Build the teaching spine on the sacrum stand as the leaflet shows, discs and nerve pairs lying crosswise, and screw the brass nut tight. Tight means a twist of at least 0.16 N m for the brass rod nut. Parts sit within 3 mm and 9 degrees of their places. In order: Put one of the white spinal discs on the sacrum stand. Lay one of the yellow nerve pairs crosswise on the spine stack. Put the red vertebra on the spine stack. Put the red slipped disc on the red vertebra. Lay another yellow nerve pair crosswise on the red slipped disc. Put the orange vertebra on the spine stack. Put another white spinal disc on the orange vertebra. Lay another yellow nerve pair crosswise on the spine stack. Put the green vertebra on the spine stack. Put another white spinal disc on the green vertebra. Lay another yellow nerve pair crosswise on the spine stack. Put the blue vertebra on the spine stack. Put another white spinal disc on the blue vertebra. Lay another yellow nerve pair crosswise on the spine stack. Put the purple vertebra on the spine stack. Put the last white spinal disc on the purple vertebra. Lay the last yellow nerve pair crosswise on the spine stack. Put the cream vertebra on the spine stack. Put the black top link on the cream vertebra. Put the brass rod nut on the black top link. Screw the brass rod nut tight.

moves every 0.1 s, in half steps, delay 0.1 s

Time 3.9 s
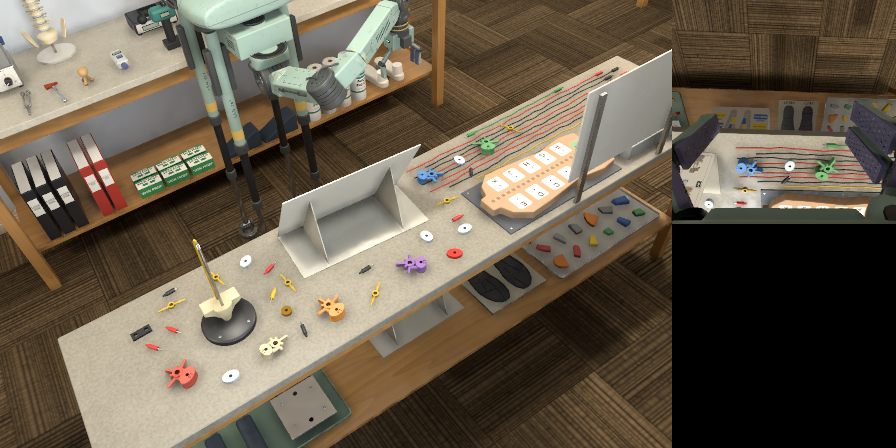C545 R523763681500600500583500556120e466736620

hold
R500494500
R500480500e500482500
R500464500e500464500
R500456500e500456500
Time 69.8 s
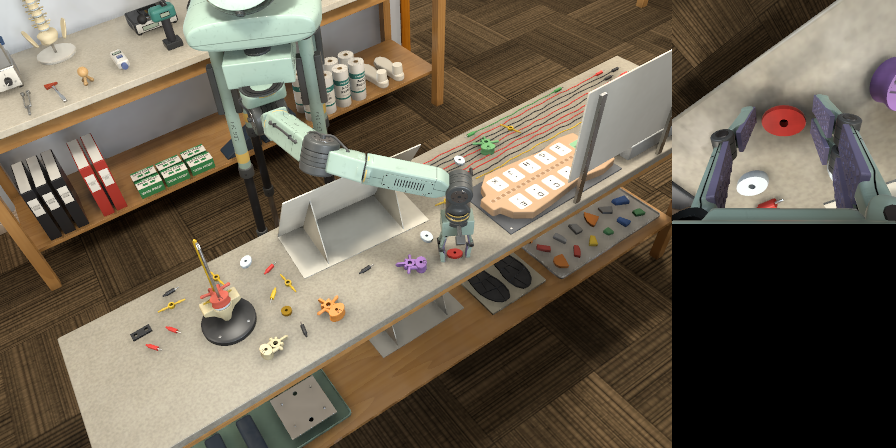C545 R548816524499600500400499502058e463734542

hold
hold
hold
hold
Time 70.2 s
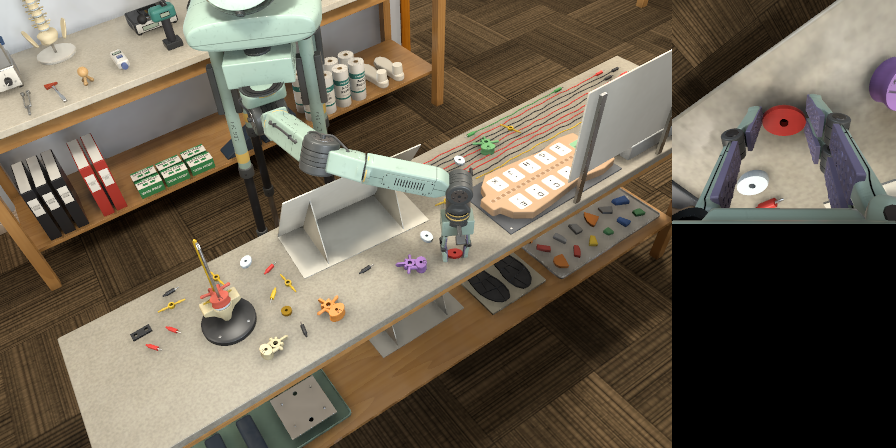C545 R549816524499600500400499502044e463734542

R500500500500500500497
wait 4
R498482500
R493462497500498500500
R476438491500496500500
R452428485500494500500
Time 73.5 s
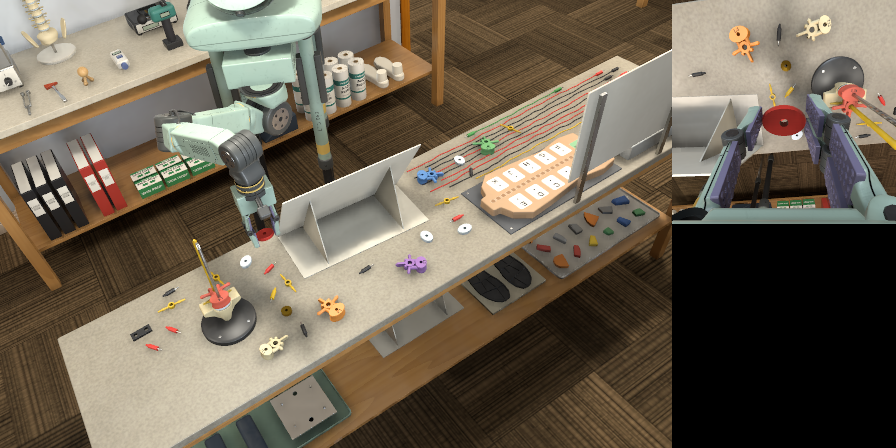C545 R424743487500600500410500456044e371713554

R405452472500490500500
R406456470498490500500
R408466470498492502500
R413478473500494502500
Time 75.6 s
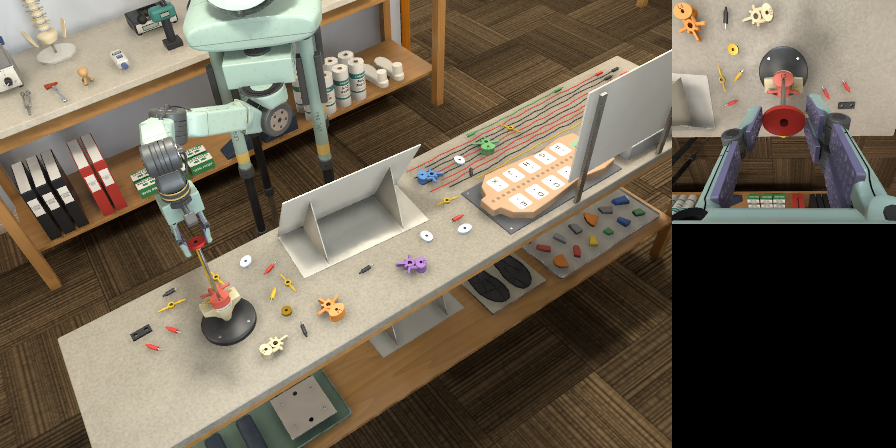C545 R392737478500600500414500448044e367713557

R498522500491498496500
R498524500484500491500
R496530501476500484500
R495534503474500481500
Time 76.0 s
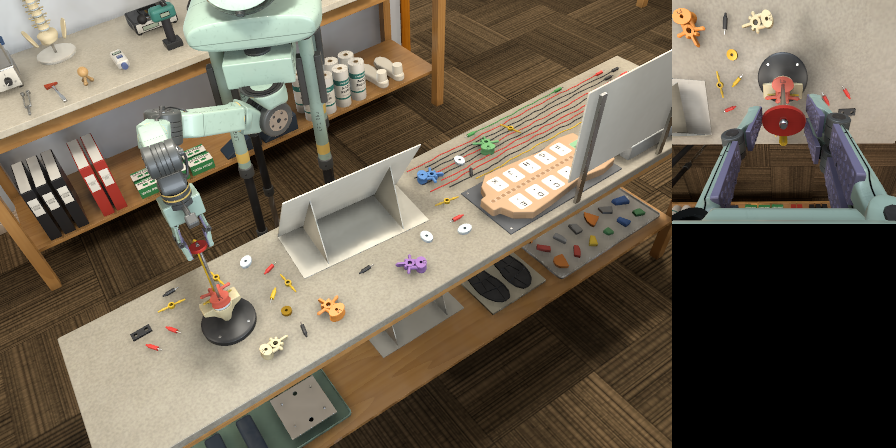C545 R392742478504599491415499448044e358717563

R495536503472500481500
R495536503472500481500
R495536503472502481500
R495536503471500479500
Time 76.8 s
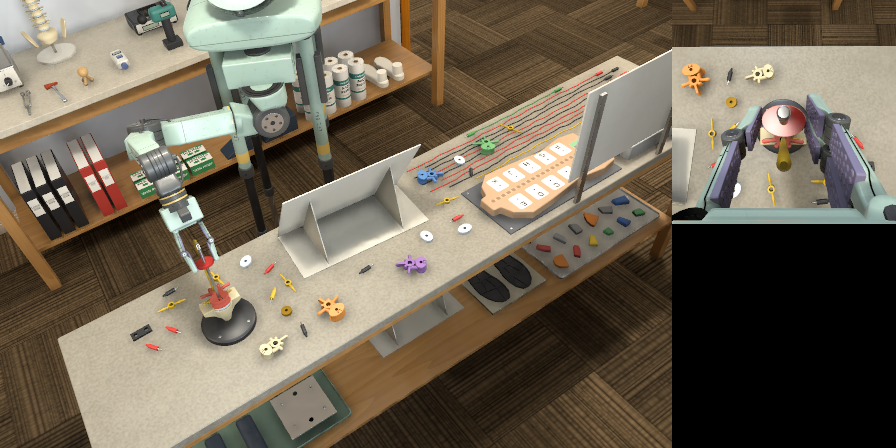C545 R391757480529582451414500448044e336745586

R495552503472500481500
R496562503474500483500
R496578501481500487500
R498584500491500496500
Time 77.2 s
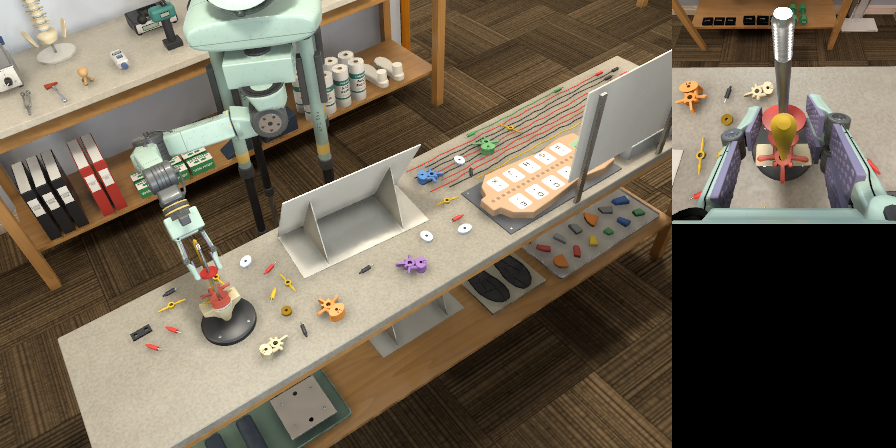C545 R391769481539566436414500448045e333765597

R498576500498500498500
R498558500
R498538500
R498520500
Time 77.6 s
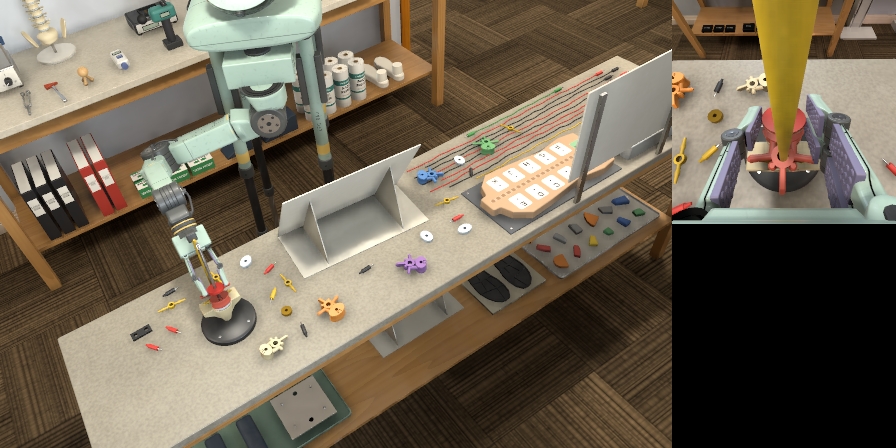C545 R391783481540564434415501448044e334774601

R498508500
hold
hold
hold
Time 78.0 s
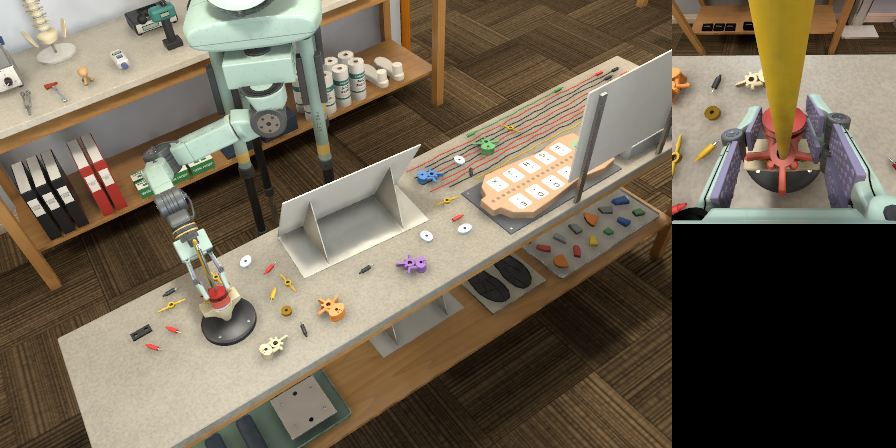C545 R391785481540564434414500448044e334774601

R498500498500500500511
hold
R500500500
hold
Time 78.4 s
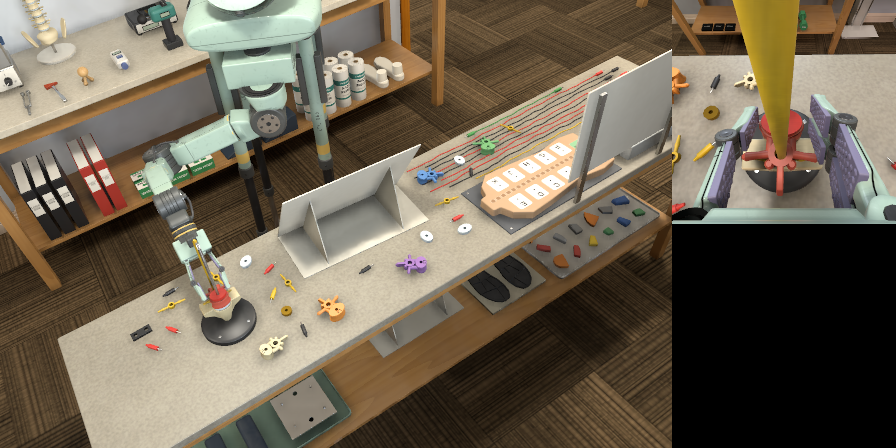C545 R390785481540564434414500448055e334774601

R497494507
R489482518
R477464537
R466444556
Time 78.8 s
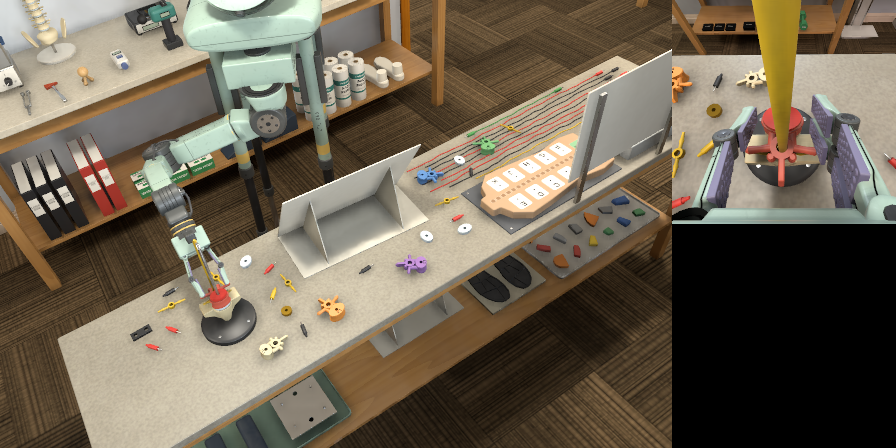C545 R388781485540564434414500448055e333773604

R462446565508504498504
R464468564522514496500
R474498552533522491508
R485524538539528490500
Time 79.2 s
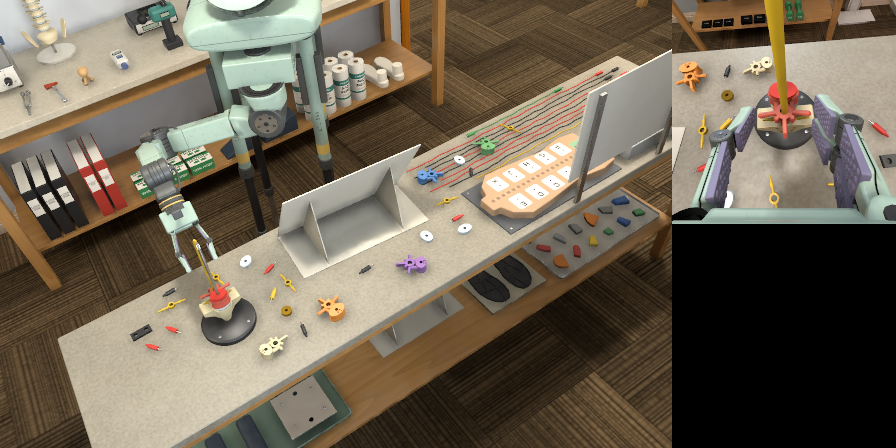C545 R381774498536571439410509457063e330765614

R491540528541534492506
R493546524542536494500
R493544524540536494506
R495544524540538496500e501468475
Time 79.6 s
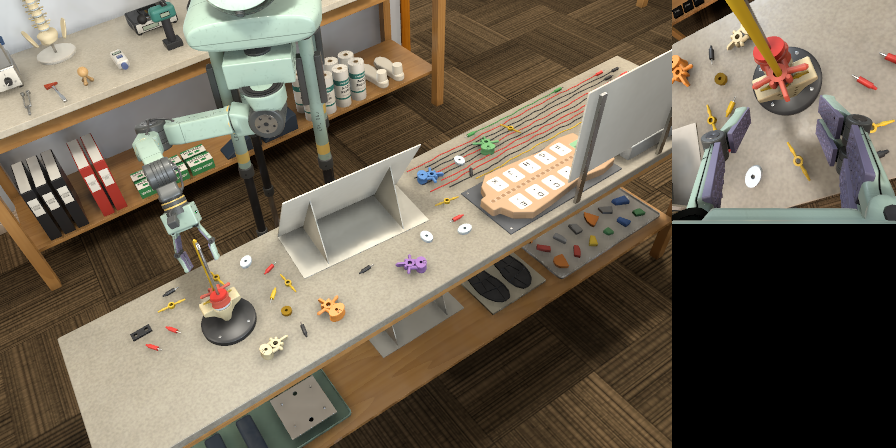C545 R379783504527585455404524488072e329757612

R495542524538540498507
R493542526537542501500
R491542526533542503507
R493542526534542505500
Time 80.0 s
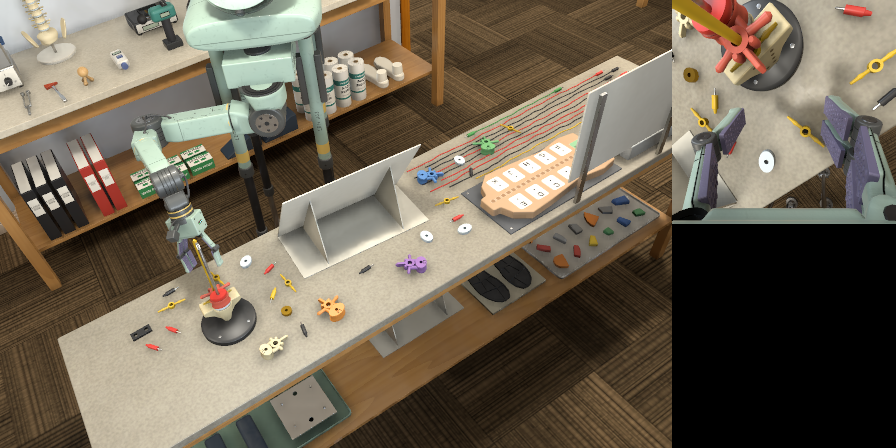C545 R377793509516595473406523525082e330750607

R495542524532542508506
R495542524530544508500
R494538522526542509504
R494532520522534510500
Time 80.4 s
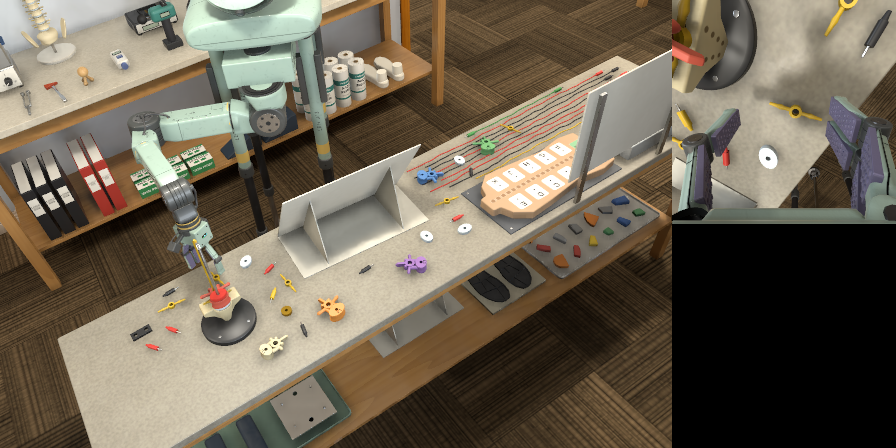C545 R376802514505600492418509557090e331745600

R495524515518524509500
R498514509509514506500
R499506504505508503500
hold
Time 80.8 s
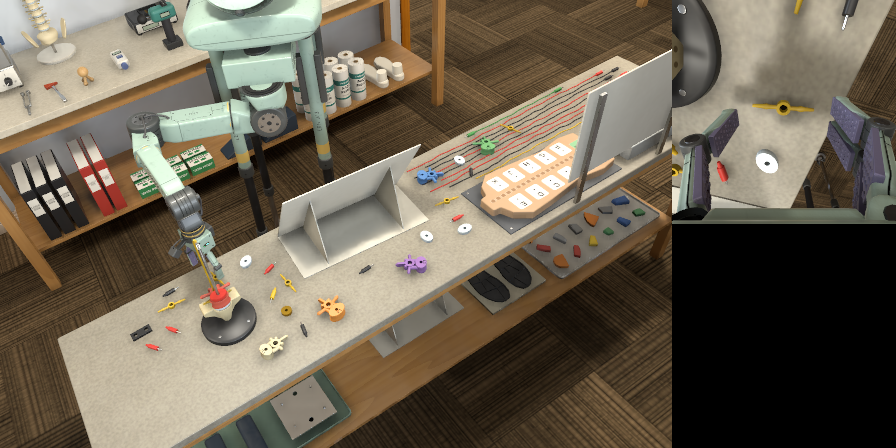C545 R375805517499600500426499568091e332743596

R502500500500500500504
hold
hold
hold
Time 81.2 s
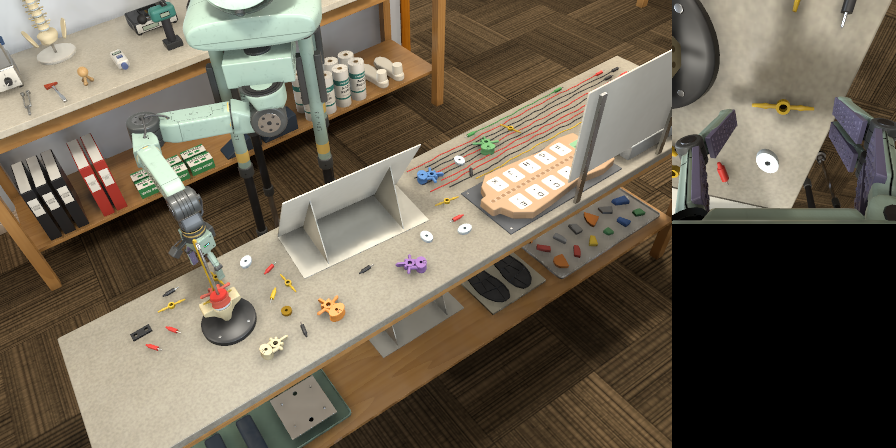C545 R375805517499600500427499568095e332743596

R500500500500500500497
hold
hold
hold
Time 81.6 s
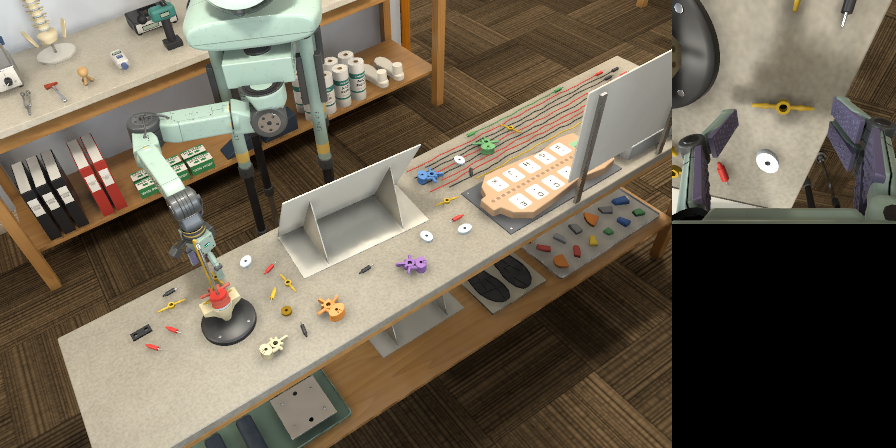C545 R375805517499600500427499568092e332743596

R500516500
R502534502
R502546502
R500548500
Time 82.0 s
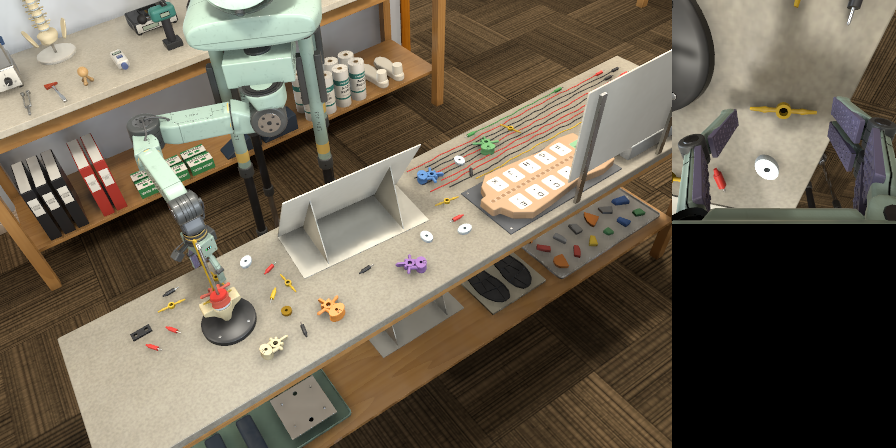C545 R376811517499600501427499568092e332746596

R500536500
R500522500
R500510500
hold
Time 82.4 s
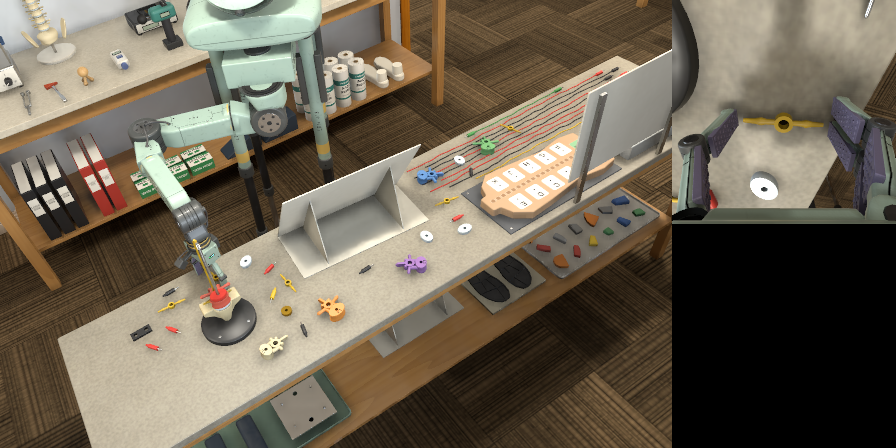C545 R376817517499600500427499568092e332748595

R500500500
R500498500500500500488
hold
hold
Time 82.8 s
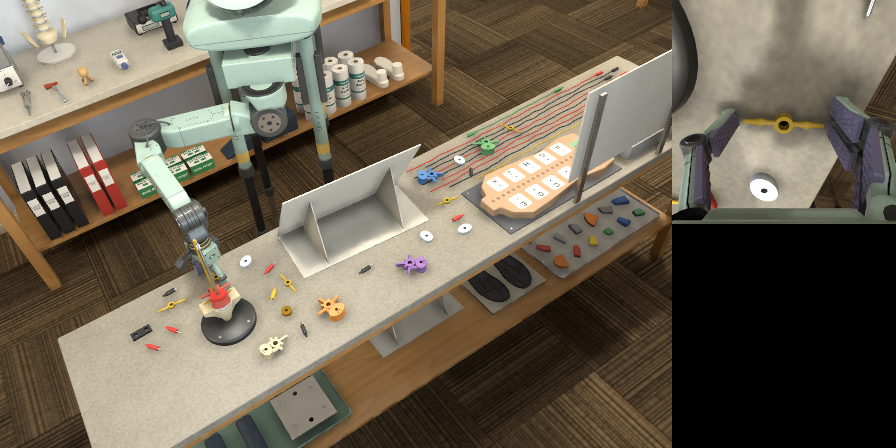C545 R376817517499600500427499568084e332748595

hold
hold
hold
R498484500500500500497
R500462498500498500497
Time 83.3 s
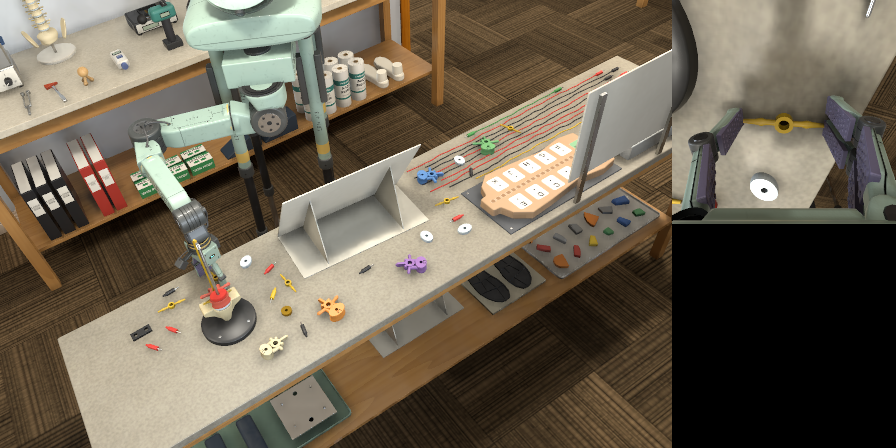C545 R376816517499600500427499568082e332747596

R498432492500488500497
R499408486500476498497
R498398478500462500500e509460486
R498398470500450500500e515464473
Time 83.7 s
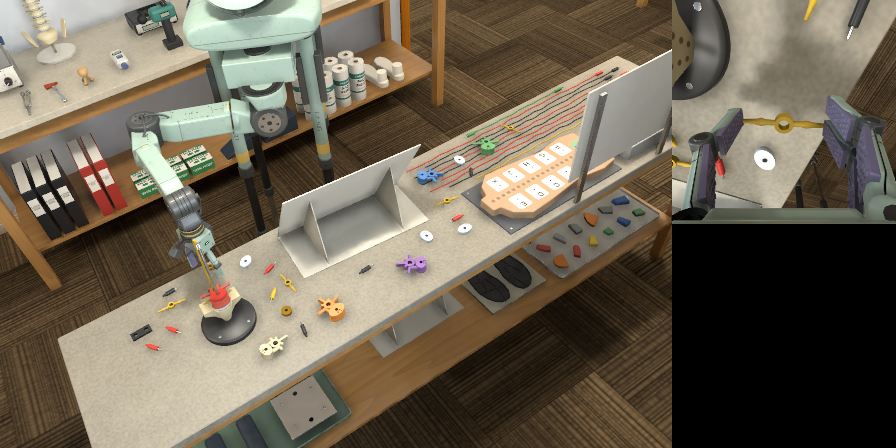C545 R375797514499600500416500554082e333739594

R499400465500444500500e518462468
R503396463500440500500e521460463
R510398459500440500500e526462456
R516404458500442500500e531458453
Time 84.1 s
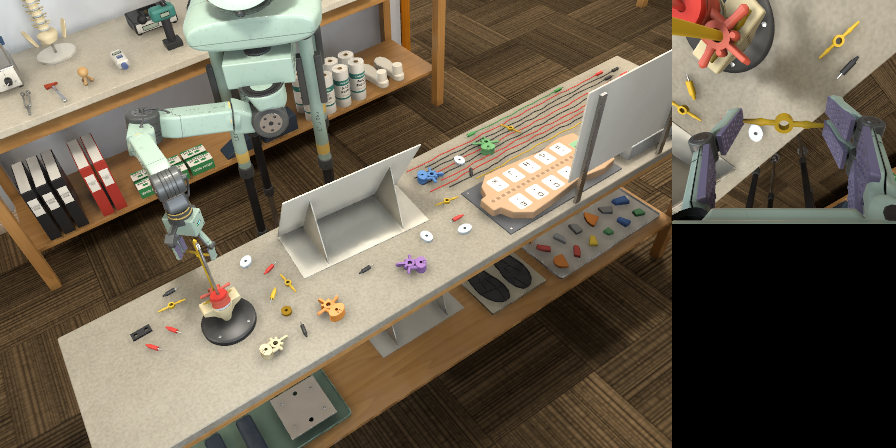C545 R376775506500600500401500514082e338731586

R520404457500442500500e540438455
R522404457500444502500e544438456
R526406456500444502500e547454450
R528410456500444500500
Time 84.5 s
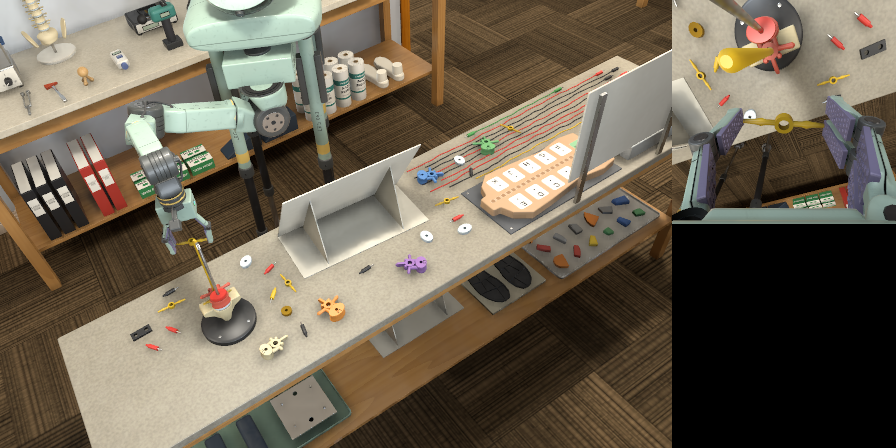C545 R381754497500600500404500471082e347719576

R525422460500450500500
R520436467498460500500
R514458479498474500500
R506478489500486500500
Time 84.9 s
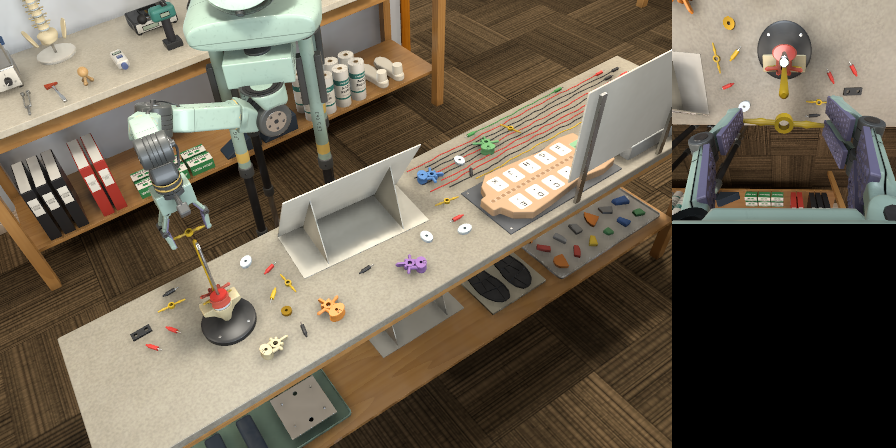C545 R385740490500600500418500443082e356714567

R501494496
hold
hold
hold
R506504491498500500500
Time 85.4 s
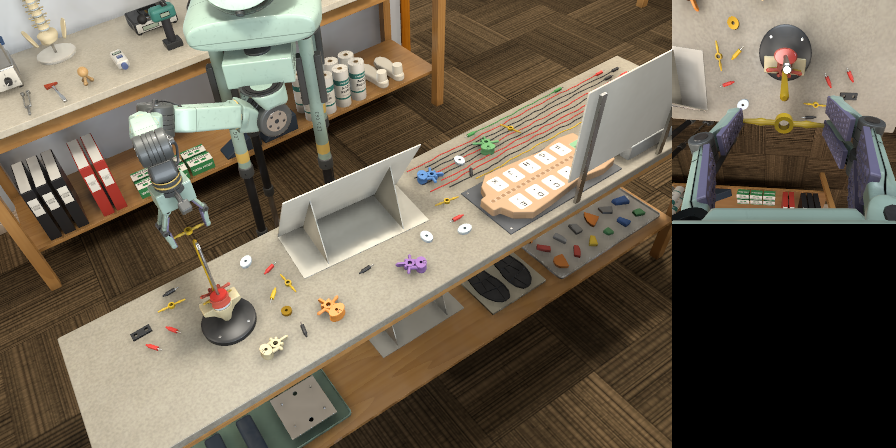C545 R385739489500600500419500442082e356714567

R514506479
R516506478
R513506481500498502500
R504508491
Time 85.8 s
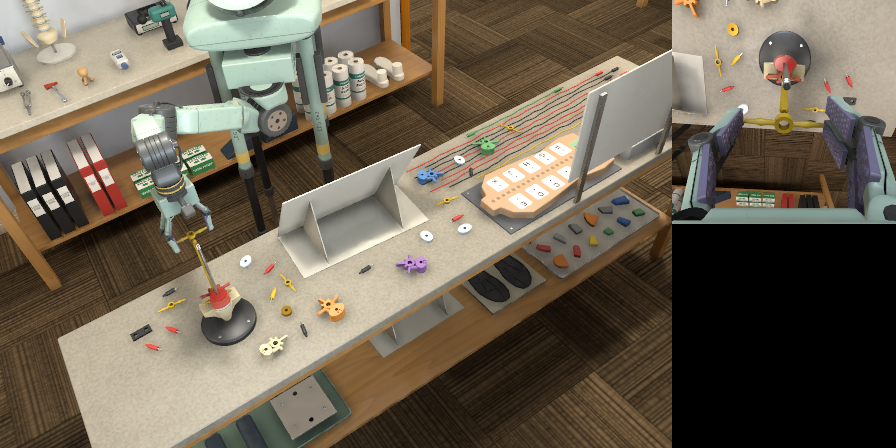C545 R388740485500600500419500441082e359714563

R502510498500500500500
R500512500
R500514500
R500516500
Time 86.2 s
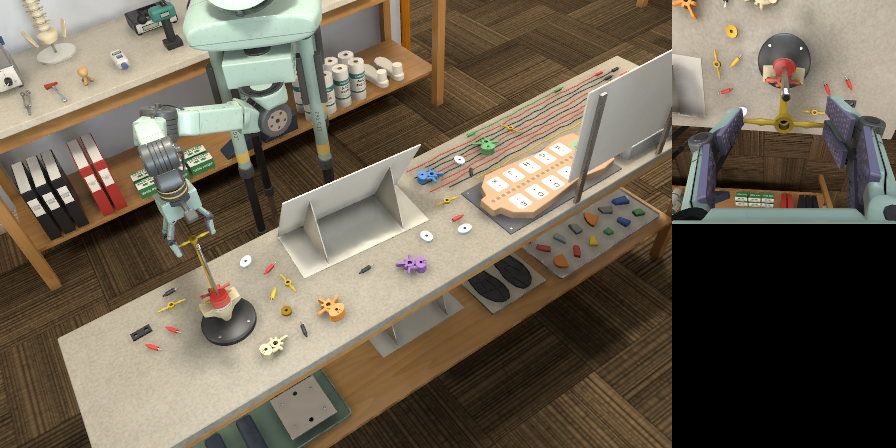C545 R388742485500600500419500441082e359715563

R500520500498500498500
R498526500491500494500
R498530500484500489500
R496538503476500484500
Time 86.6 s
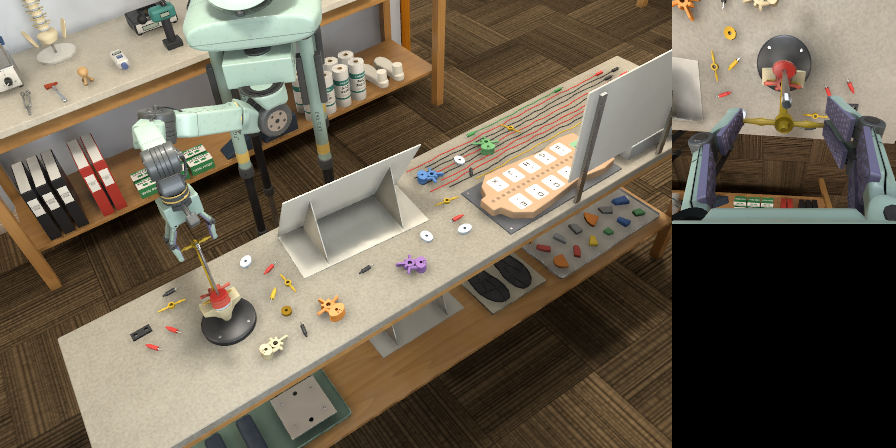C545 R388747485502600495419499441082e353719567

R496544503472500481500
R496546503471500479500
R496548503469500480500
R496546503469500480500
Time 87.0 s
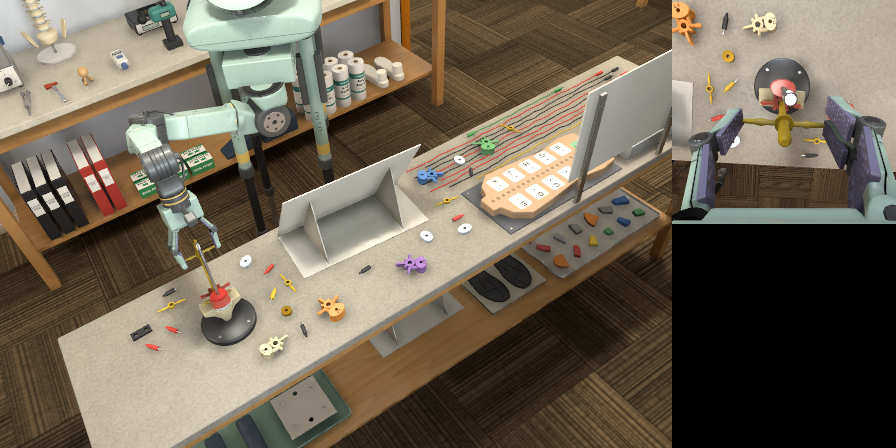C545 R388757485515596475419497441082e341732579

R496550503469500480500
R496554503471500479500
R496560503472500481500
R498576502479500486500
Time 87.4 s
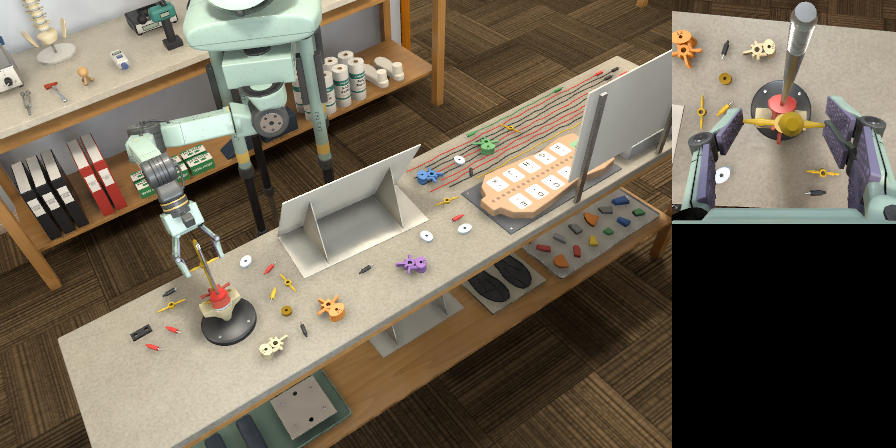C545 R387768486528585454418496442082e333751592

R498584500488500492500
R500578500493500497500
R498560500
R498536500
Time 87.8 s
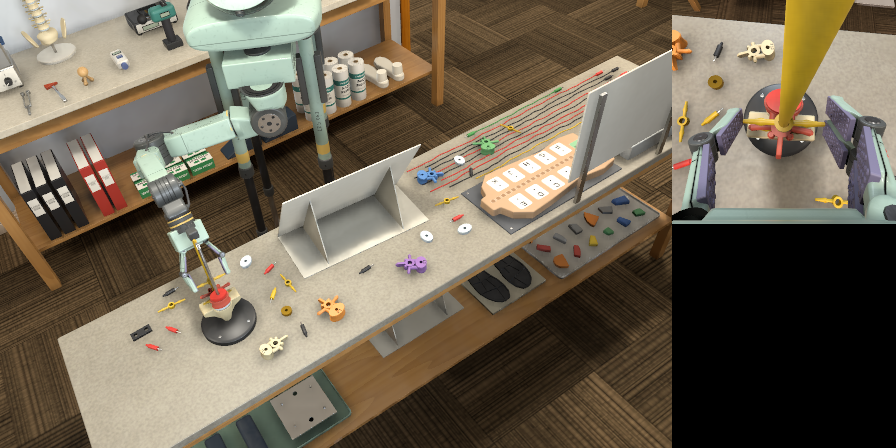C545 R387784486532578447418495443082e332764598

R498520500
R500508500
hold
hold
